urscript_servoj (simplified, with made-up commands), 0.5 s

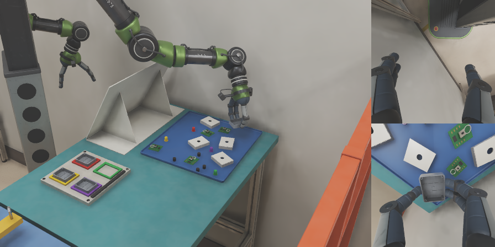R joints 10 25 57 -40 -79 -90, 599 -384 944, 1 0 -100, 6 100 0, 42, tips 0 -30 145, 12 29 146, -12 29 146. L joints -4 -49 124 0 -108 -1, 100 220 945, 12 -1 -99, -99 9 -12, 126, tips 0 75 145, 12 -74 147, -12 -74 147. Torso joints 832. Base. Camera -114 -1501 1695, 35 79 -50, 92 -40 1
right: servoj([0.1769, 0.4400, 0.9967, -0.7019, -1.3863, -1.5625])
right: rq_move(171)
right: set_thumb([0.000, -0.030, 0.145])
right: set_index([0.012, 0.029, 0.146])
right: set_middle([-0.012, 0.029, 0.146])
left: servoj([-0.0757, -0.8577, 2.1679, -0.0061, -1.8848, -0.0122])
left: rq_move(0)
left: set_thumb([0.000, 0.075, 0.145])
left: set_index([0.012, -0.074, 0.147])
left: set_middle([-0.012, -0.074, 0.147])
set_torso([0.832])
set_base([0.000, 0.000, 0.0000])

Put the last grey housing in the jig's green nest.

right: servoj([0.2843, 0.5321, 0.8809, -0.5345, -1.8660, -0.9000])
right: rq_move(200)
right: set_thumb([0.000, -0.022, 0.143])
right: set_index([0.012, 0.023, 0.145])
right: set_middle([-0.012, 0.023, 0.145])
left: servoj([-0.0761, -0.8587, 2.1683, -0.0058, -1.8838, -0.0116])
